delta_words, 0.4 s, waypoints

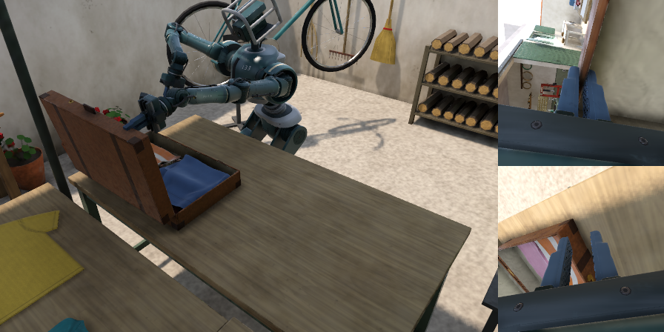R -417 833 1810, -35 90 -27, 71 44 54, 24. L -383 596 1089, -63 14 -76, 9 99 10, 7. Base. Camera 1013, -1 56 83, 100 2 0

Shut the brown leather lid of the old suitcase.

R right 0 L right 9 up 1 away 11 tipnear 2 tipleft 1 close 3 B500500500
